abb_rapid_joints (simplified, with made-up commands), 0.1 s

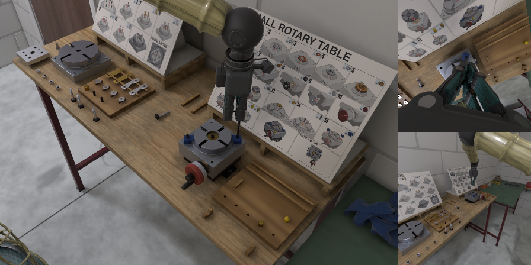R joints 115 -10 -64 89 -117 71 -20, 744 -579 1040, 0 0 -100, -75 -66 0, 4. Torso joints 656. Base. Camera 181 -946 1650, 53 45 -71, 65 -76 0
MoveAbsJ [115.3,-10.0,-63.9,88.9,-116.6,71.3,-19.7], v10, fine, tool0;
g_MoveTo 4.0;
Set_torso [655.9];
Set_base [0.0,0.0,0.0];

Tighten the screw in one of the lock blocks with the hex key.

MoveAbsJ [114.2,-10.8,-65.2,88.7,-115.7,72.2,-10.7], v60, fine, tool0;
g_MoveTo 0.0;
